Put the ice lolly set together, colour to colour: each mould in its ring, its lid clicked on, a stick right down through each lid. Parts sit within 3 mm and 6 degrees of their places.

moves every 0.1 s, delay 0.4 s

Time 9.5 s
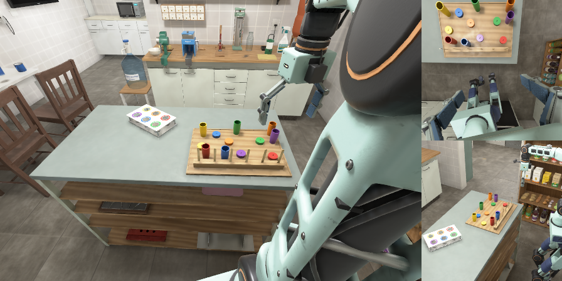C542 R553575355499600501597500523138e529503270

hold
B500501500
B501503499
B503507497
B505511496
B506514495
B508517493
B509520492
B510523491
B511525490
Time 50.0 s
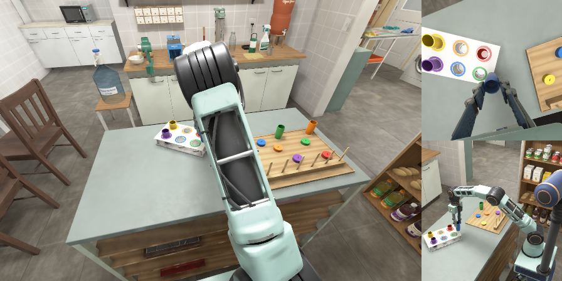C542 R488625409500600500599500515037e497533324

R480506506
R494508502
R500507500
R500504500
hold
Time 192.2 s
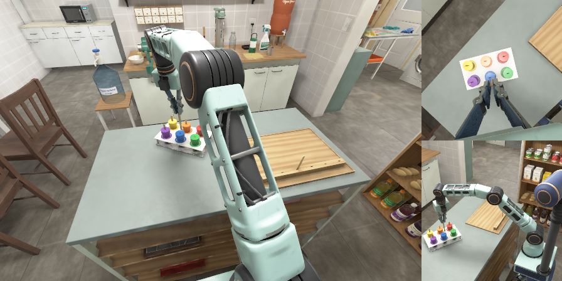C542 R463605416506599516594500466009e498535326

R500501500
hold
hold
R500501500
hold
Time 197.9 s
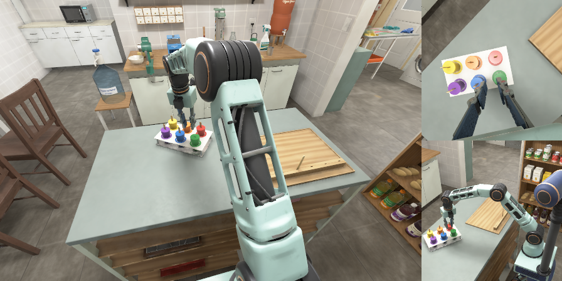C542 R477622412504599515596500472028e506530324

R553498482497493500500
R552498482497493500500
R553499482497493500500
R552499482497493500500
R552499482497492499500
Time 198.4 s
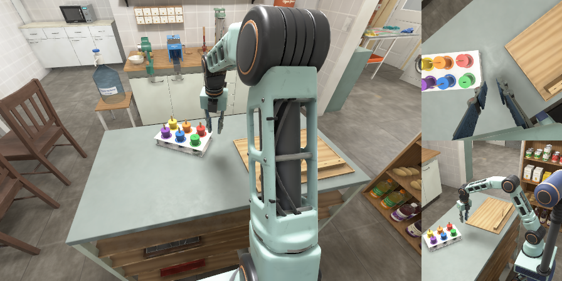C542 R506620402501599512599501485028e521519314

R553499482497492499500
R553499482497493500500
R554499482497493500500
R553500482497493500500
R551500482497493499500e520501495
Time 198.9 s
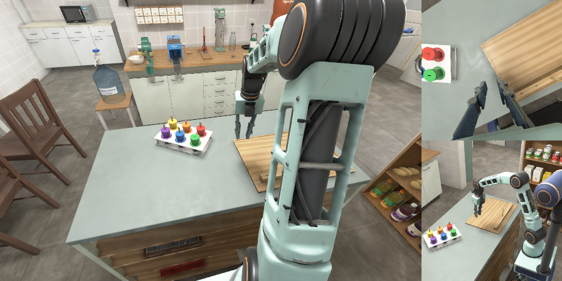C542 R535619392500600508600500499028e533514306

R553500482497493499500e520502496
R553501483498494499500
R552502483498494499500
R548502484498495499500
R542503486498496500500
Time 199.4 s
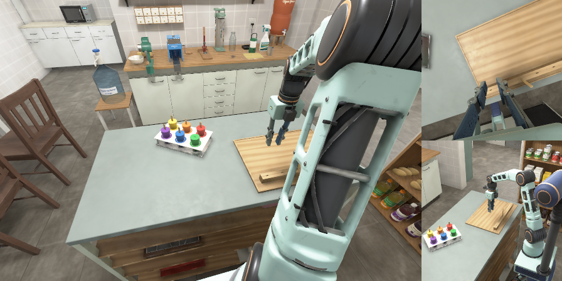C542 R562619383499600504599500512028e543513302

R528505490499497500500
R513506496
R502505499
R499503500
R499501500
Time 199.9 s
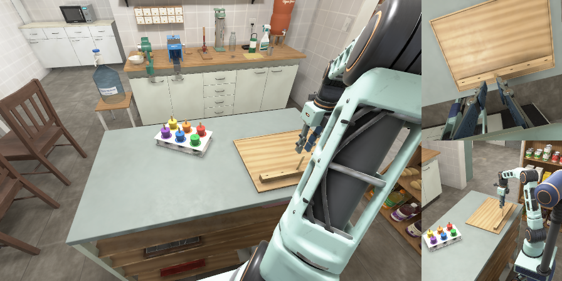C542 R589620374499600500598501522028e552516302

hold
hold
R499511500
R499521500
R499523500
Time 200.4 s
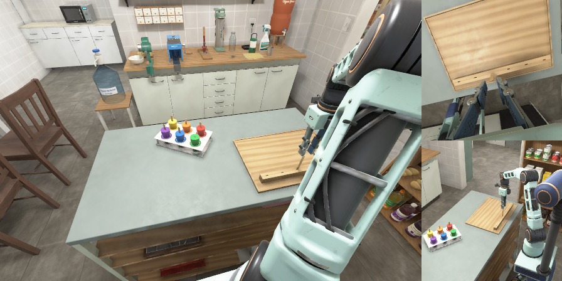C542 R592622373500600500597500523028e554516302

R500517500
R500509500
R500503500
hold
R500499500500500500472
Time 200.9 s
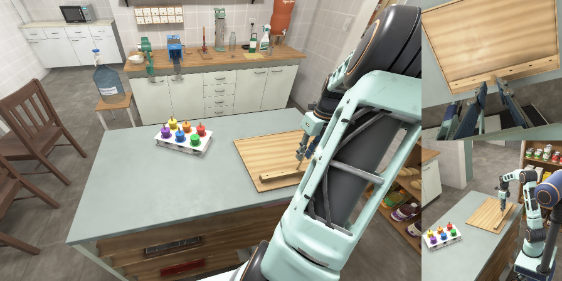C542 R591630373500600500597500523028e555518304

hold
hold
hold
hold
hold
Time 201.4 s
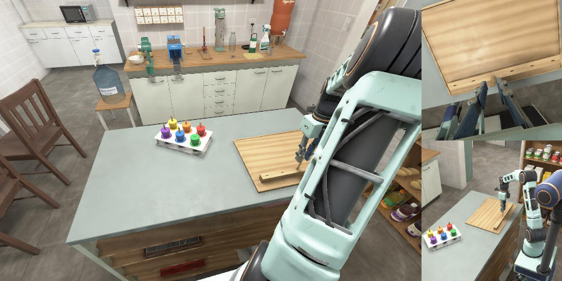C542 R592631373500600500597500523026e556518305

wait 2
R500488500
R499476500
R493474502500501500500
R484479505500502500500
R470483511500504500500
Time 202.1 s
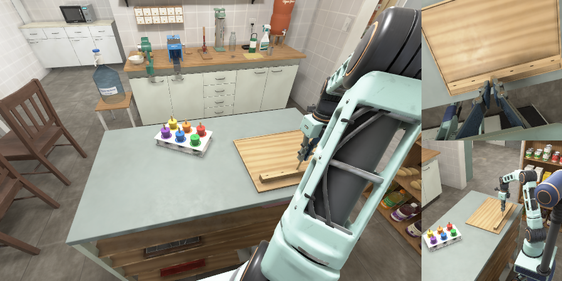C542 R592631373500600500597500523009e555518305

R458486515500506500500
R452489517499507500500
R450490518500507500500
R450491517500508500500
R450491517500508500500
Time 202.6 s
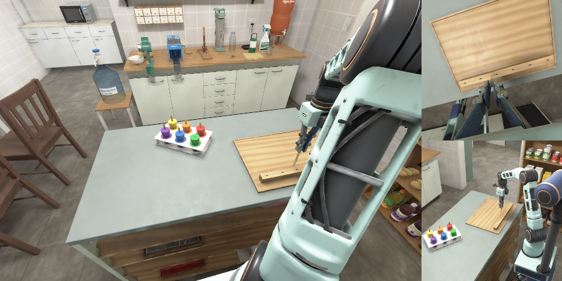C542 R584620375500600501598500520009e550515301

R451492517500508500500
R450492517500508501500
R450492518501508501500
R450493518501509500500
R449493518500509500500
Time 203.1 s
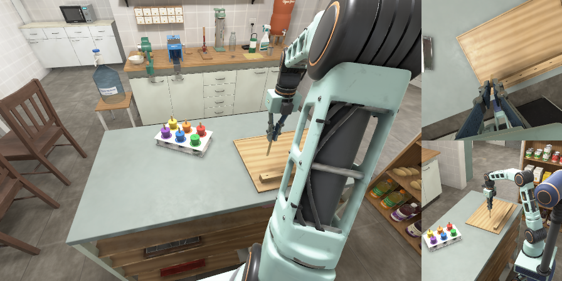C542 R557614385501600500600499506009e540514304

R448493518500508500500
R450494517501508501500
R449494517501508501500
R449494518501508500500e484513518
R448494519500508500500
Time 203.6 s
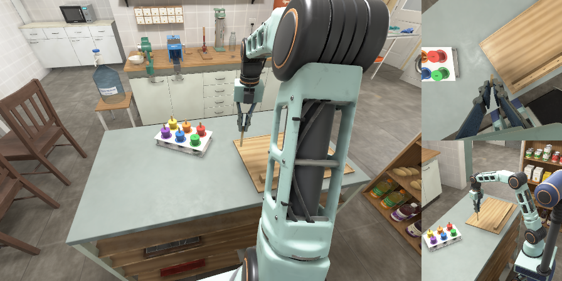C542 R532610393500600500600500491009e531516310

R450495518500508500500
R450496517501507501500
R457498515501505501500
R466500512501504501500
R480505507
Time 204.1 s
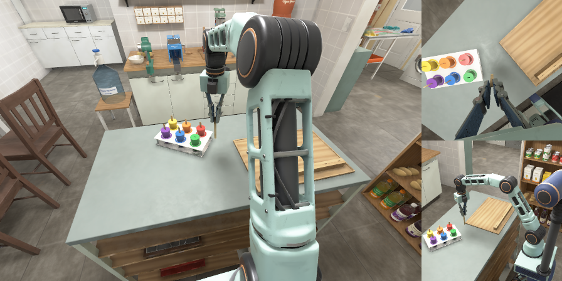C542 R501606404501600499597499474009e521523320

R494509502
R501507500
R501504500500500500500
hold
R500501500
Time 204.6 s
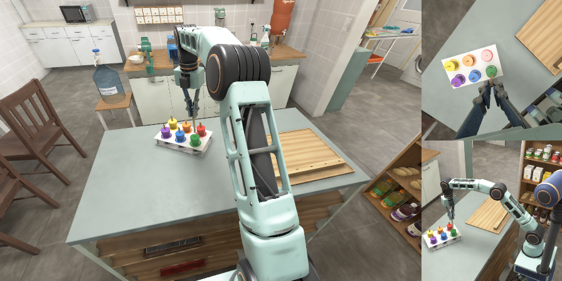C542 R480606410500600500594500465009e510532328

hold
R500501500
hold
hold
hold
R500503500
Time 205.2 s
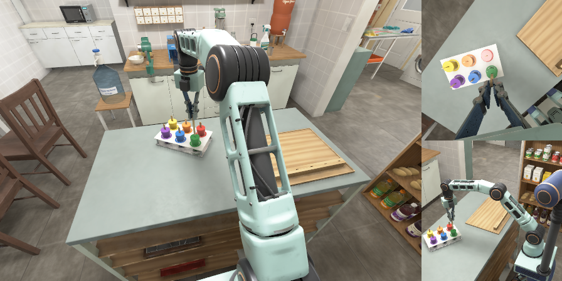C542 R480608411500600500594500465009e510532328

R500507500
R500509499
R500508499
hold
R500501500
hold
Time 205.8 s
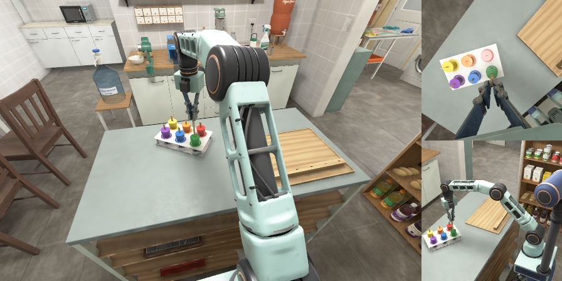C542 R480609411500600500594500465009e510533328

hold
R500506500
R500514500
R500524500
R500529501
R500529500
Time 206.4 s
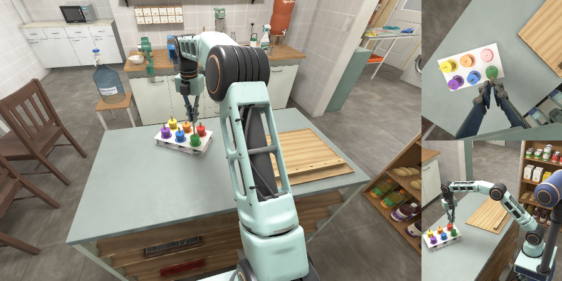C542 R480612410500600500594500465009e510533328

R500527500
R499519500
R499511500
R500506500
R500504500
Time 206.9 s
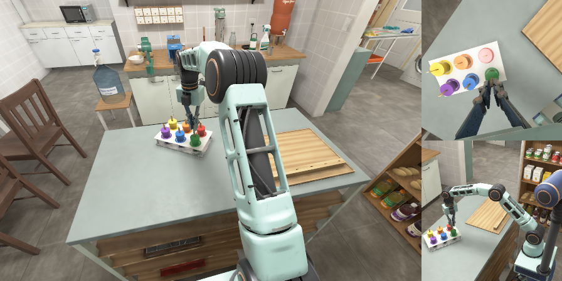C542 R480622411500600500594500465009e510535330

hold
hold
R500500500
hold
hold
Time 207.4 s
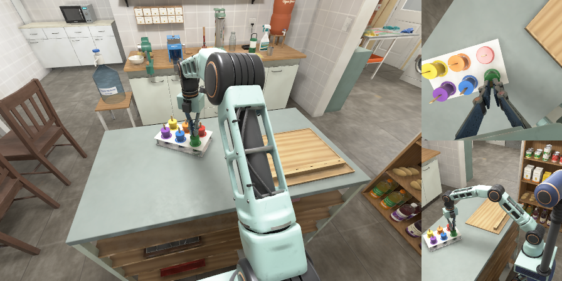C542 R480630411500600500594500465009e510536331

hold
R500500500500500500519
hold
hold
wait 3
R500496500
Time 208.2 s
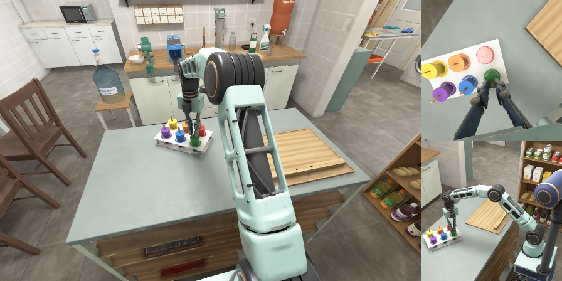C542 R480630410500600500594500465023e510536331

R500485500
R498475498500499500540
R492471492500495500540
R484470483500491500540
R476469474500488500540
